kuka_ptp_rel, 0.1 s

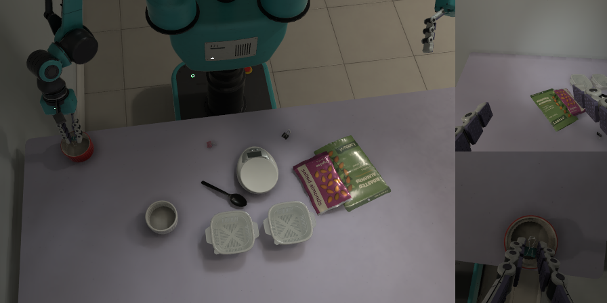R joints 51 35 157 14 78 130, 380 -515 823, 31 -2 -95, -5 -100 0, 18. L joints 66 12 132 62 82 118, 420 500 1084, 85 -23 -47, -6 -93 35, 116. Torso joints 130. Camera 992 -157 1980, -40 7 -92, 14 99 1

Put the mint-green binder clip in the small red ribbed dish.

R: PTP_REL {A1 -0.21, A2 1.49, A3 1.01, A4 -0.04, A5 -0.06, A6 0.21}
R: GRIP(0.1)
